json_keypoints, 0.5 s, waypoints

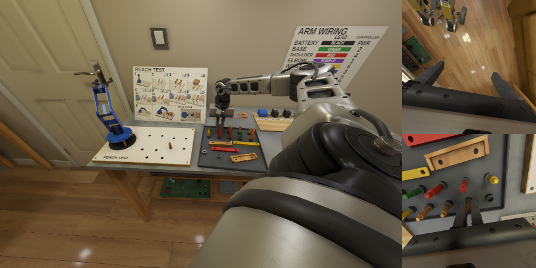R 394 -542 39, 0 0 -100, 78 62 0, 10. L 236 327 343, 0 0 -100, 0 100 0, 110. Base. Head -48 40. Camera 97 -64 454, 51 -57 -64, -75 -67 0
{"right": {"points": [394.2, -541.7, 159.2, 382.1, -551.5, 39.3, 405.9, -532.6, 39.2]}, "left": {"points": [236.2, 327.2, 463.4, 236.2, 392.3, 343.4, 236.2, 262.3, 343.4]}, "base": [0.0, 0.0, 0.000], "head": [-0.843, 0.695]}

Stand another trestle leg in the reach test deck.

{"right": {"points": [393.9, -540.4, 174.5, 385.9, -547.1, 54.5, 401.8, -534.4, 54.5]}, "left": {"points": [236.3, 327.3, 463.4, 236.3, 392.3, 343.3, 236.3, 262.3, 343.4]}}
